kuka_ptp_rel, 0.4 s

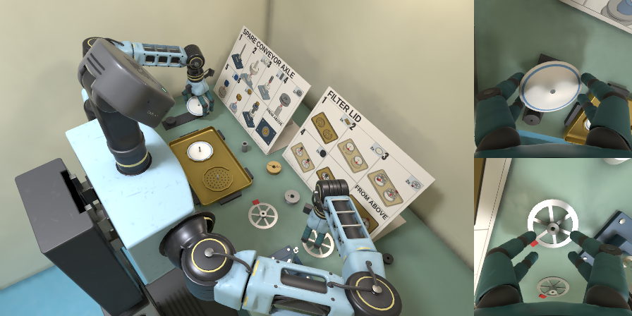R joints 88 55 -107 111 -98 73 32, 431 -214 48, 0 0 -100, -90 -43 0, 48, tips 19 -32 131, 19 32 131, -19 32 131, -19 -32 131. L joints 87 80 -104 95 -92 73 -61, 437 452 55, 0 0 -100, 23 -97 0, 81, tips 19 48 131, 19 -49 131, -19 -49 131, -19 49 131. Torso joints 748. Base. Camera -19 -445 967, 36 51 -78, 82 -58 0

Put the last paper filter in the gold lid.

R: PTP_REL {A1 -1.63, A2 -0.13, A3 0.93, A4 -0.49, A5 -0.83, A6 -0.04, A7 -0.27}
R: GRIP(48.4)
L: PTP_REL {A1 -1.23, A2 -1.26, A3 0.11, A4 19.43, A5 -5.81, A6 1.01, A7 21.42}
L: GRIP(79.3)
SET_torso({t1 3.0})
